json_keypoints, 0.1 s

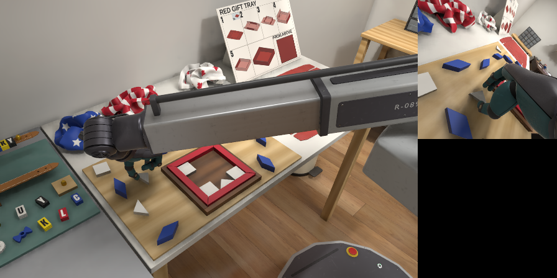R 463 601 845, 1 -2 -100, 43 -90 2, 33, tips 15 23 122, 24 71 123, 7 72 123, -9 32 78, -19 32 71. Base. Camera -166 784 1492, 66 -40 -64, -49 -87 4
{"arm": {"points": [461.9, 604.1, 964.5, 451.2, 625.4, 843.9, 474.1, 577.3, 845.2], "thumb": [15.0, 23.2, 121.9], "index": [23.7, 71.2, 122.9], "middle": [6.8, 71.7, 122.8], "ring": [-8.7, 31.5, 78.1], "little": [-18.5, 31.7, 70.6]}, "base": [0.0, 0.0, 0.000]}

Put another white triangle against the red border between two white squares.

{"arm": {"points": [462.8, 603.1, 962.9, 452.0, 624.5, 842.3, 474.8, 576.5, 843.5], "thumb": [15.2, 23.1, 122.0], "index": [23.7, 71.0, 122.9], "middle": [6.9, 71.9, 122.8], "ring": [-8.7, 31.4, 77.3], "little": [-18.2, 32.0, 71.3]}}
